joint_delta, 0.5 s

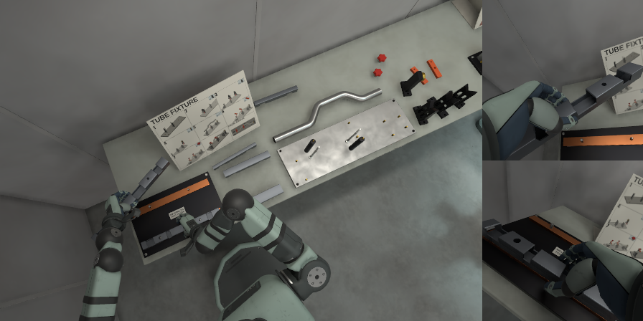R joints 113 -6 49 114 47 40 46, 458 57 45, 11 43 -89, 98 -21 2, 47, tips 12 10 105, 18 69 105, 3 69 106, -11 69 102. L joints 140 27 49 95 39 -9 4, 601 98 303, 9 -45 -89, -98 -19 0, 25, tips 12 -20 105, 17 -57 105, 3 -57 105, -11 -56 102. Torso joints 751. Base. Camera 270 -118 1258, 21 -15 -97, -62 -78 -1

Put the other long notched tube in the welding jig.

R608580559580533424500501t500500500i500500500m500500500r500500500 L410508487521393552419485t502475492i499513496m501505499r500504499 B500500500
